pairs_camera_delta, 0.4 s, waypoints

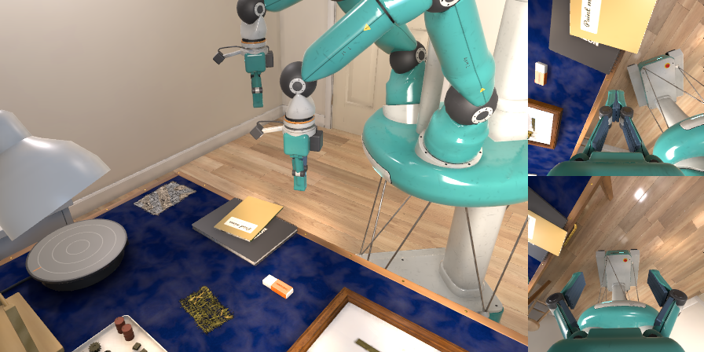R -18 -205 1092, 5 86 51, -6 -50 86, 96. L 81 17 897, 6 86 50, 33 -49 81, 0. Camera 594, -5 -86 -51

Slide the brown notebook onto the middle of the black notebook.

R: position x=+0 y=+0 z=+0 | L: position x=-54 y=-1 z=+106 rotation rx=+0.9 ry=+8.1 rz=+5.4
